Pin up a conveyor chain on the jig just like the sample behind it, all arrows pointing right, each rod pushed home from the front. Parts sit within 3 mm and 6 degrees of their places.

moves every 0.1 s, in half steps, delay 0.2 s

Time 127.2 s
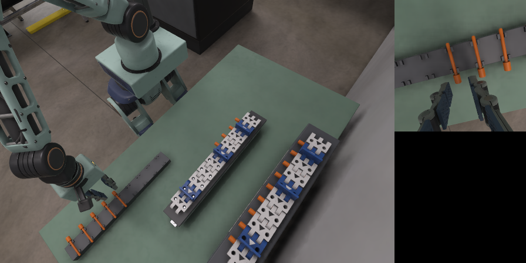C562 R413662288500600500434500425030e412526346

R500500500
hold
R500502500
R501508504
R502516506
R501520504
R500522503
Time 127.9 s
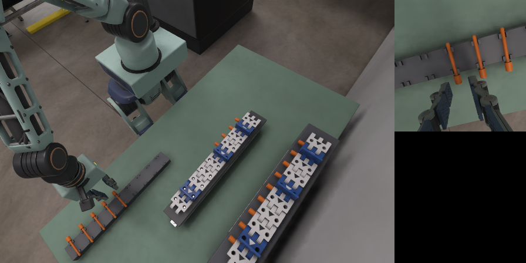C562 R413663289500600500434500425030e412527346

R498520501
R498516501500500500470
R500510500
R502506499
hold
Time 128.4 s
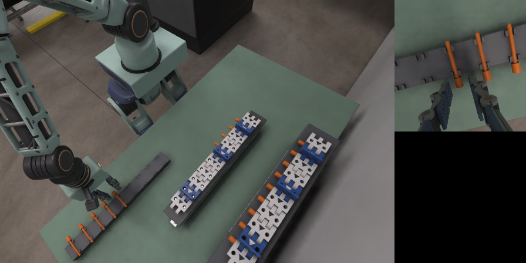C562 R413669289500600500434500425028e411529343

hold
hold
R502482503
R509464508
R531460524
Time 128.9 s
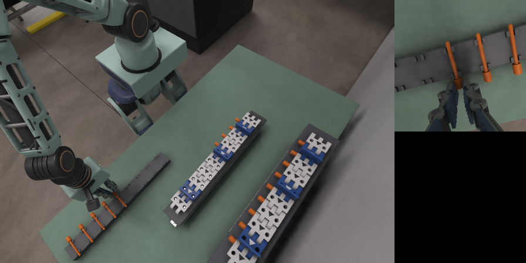C562 R414669289500600500434500425010e411529343

R557468542
R575478553
R584484562
R588492564
R590498563
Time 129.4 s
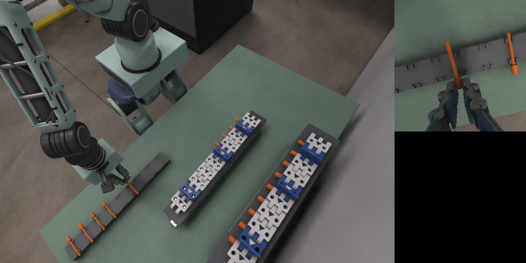C562 R427660299500600499434499425010e419521351

R591500567
R590496573
R590494573
R592494569
R591496561
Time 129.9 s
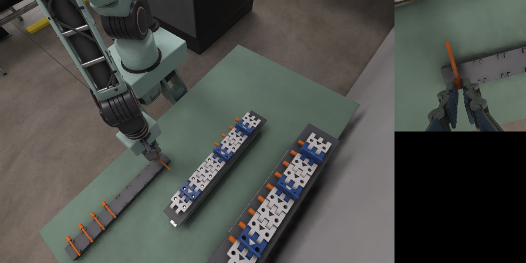C562 R452659318500600499434499425010e433514359

R587498552e533498510
R579500535e527502500
R569502518e526506491
R550502497
R531502484
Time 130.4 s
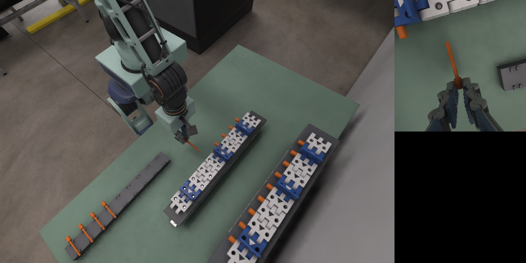C562 R475658331500600499434499425010e444512364

R515502486
R507502492
hold
hold
hold
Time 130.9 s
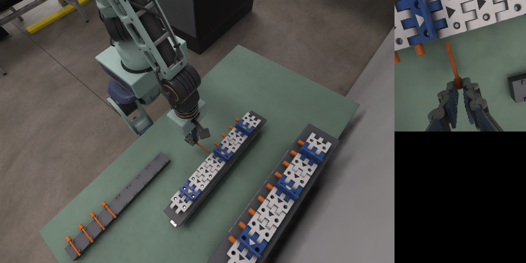C562 R482658329500600500434500425010e447514361

R500500500
R502502499
R506504495
R513502490
R516500485
R521500482
R528502477
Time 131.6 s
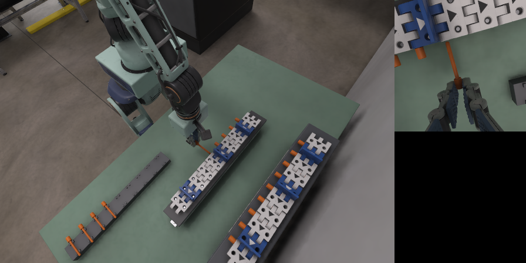C562 R483659328500600500434500425010e448515360

R531500472
R530500473
R523500478
R518500481
R515500486
